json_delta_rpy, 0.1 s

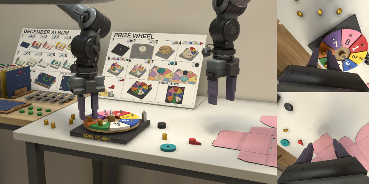R 381 -322 112, 0 0 -100, 86 -52 0, 66. L 218 52 63, 0 0 -100, 72 -70 0, 29. Base. Camera -765 -542 421, 89 39 -24, 40 -92 -1

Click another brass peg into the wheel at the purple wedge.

{"left": {"position": {"x": -0.4, "y": 4.7, "z": 6.9}, "rotation": {"roll": 0.0, "pitch": 0.0, "yaw": -0.2}}}
